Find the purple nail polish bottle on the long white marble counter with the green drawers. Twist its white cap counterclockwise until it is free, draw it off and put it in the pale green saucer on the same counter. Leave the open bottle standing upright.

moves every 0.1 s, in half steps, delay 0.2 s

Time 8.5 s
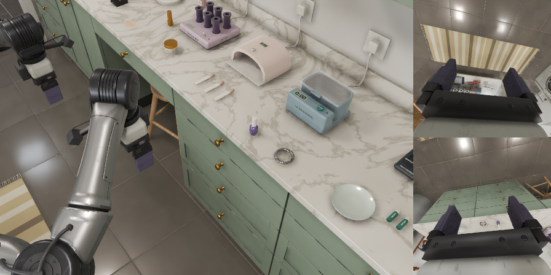C548 R454659380499600501437499578094e435646308 L385667443499600499563500422094e330654492

hold
B504500499
B513500498
B526500496
B539499494
B549499493
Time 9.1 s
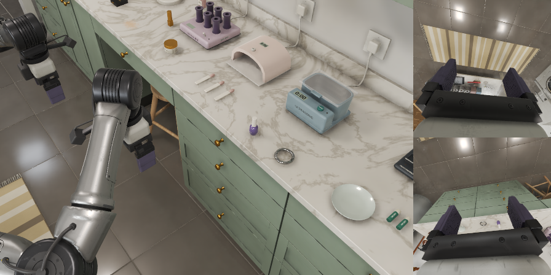C548 R458659382499600501437499578094e439646310 L389667445499600499562500422094e335654496

B557500492
B562501490
B563501490
B562501490
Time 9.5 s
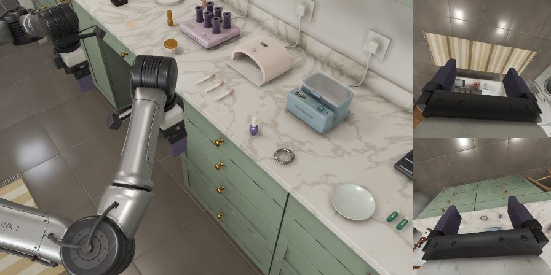C548 R477659394499600501439499580094e456646322 L410667458499600499560500420094e357654510

B558501491
B552502492
B542502494
B531501495
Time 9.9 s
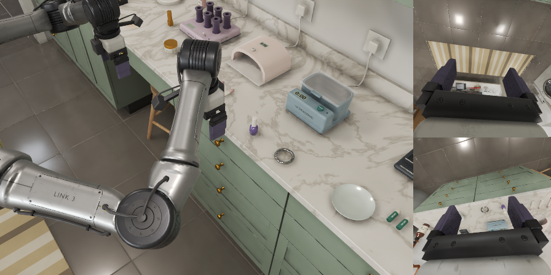C548 R498658405499600501442499581094e474646334 L432667472499600499558500418094e380654524

B516501497
hold
hold
hold
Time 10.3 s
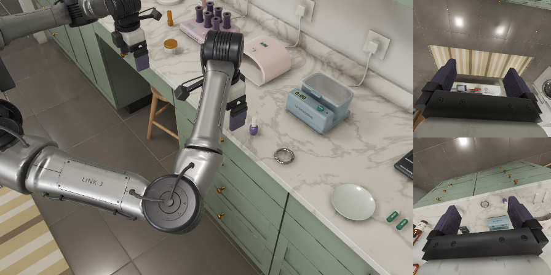C548 R505658409499600501442499582094e480646338 L440667477499600499557500418094e388654529

hold
hold
hold
hold
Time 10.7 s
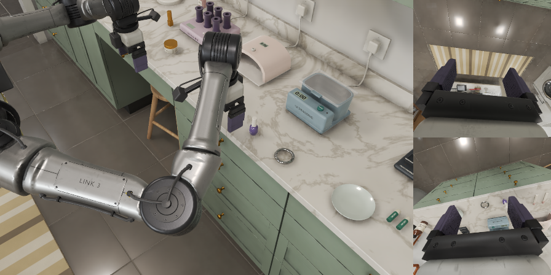C548 R504658409499600501442499582094e480646338 L439667476499600499557500418094e388654529

hold
hold
R500504500 L500504500
R500512500e500512500 L500512500e500512500
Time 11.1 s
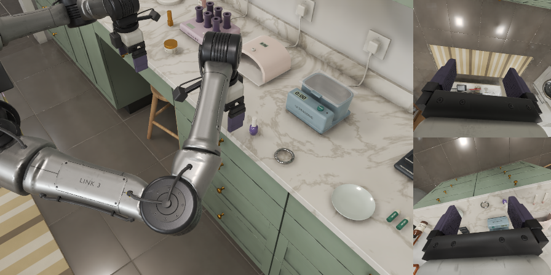C548 R504658409499600501442499582094e480646338 L439667476499600499557500418094e388654529

R500522500e500522500 L500522500e500522500
R500532500e500532500 L500530500e500532500
R500540500e500538500 L500538500e500538500
R500548500e499544498 L500550500e498546501
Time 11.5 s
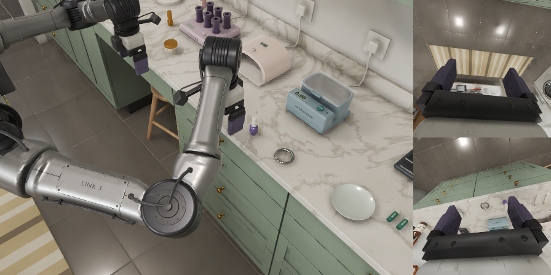C548 R504662409499600501442499582094e480649338 L439671476499600499557500418094e388657529

R499550498e499546498 L500552500e498548501
R500548500e499546498 L500548500e498546501
R500544500e500542500 L500542500e500542500
R500540500e500540500 L500540500e500542500
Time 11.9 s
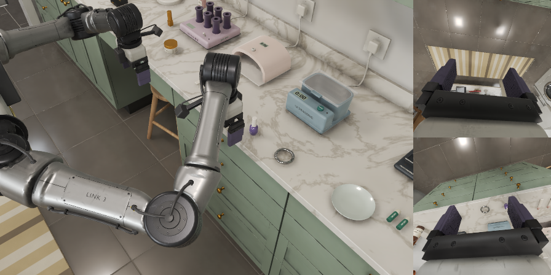C548 R504674409499600501442499582094e480660337 L439682476499600499557500418094e387668529

R500538500e500540500 L500538500e500540500
R500536500e501538502 L499538498e500538500
R500540500e500540500 L500540500e500540500
R500540500e500540500 L500540500e500540500
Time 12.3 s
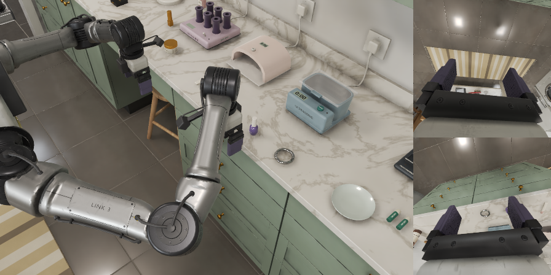C548 R504682409499600501442499582094e480669337 L439691476499600499557500418094e387677529

R500538500e500538500 L498538501e500538500
R500540500e500540500 L500538500e500538500
R500540500e500540500 L500540500e500540500
R500540500e500540500 L500540500e500540500
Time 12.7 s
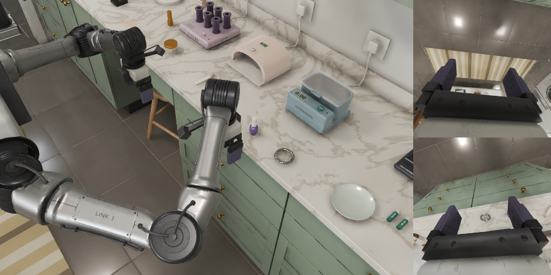C548 R504691409499600501442499582094e480678337 L439699476499600499557500418094e387686529

R500536500e500538500 L500538500e500538500
R500538500e500538500 L500538500e500538500
R500538500e500538500 L500538500e500538500
R500538500e500538500 L500536500e500538500
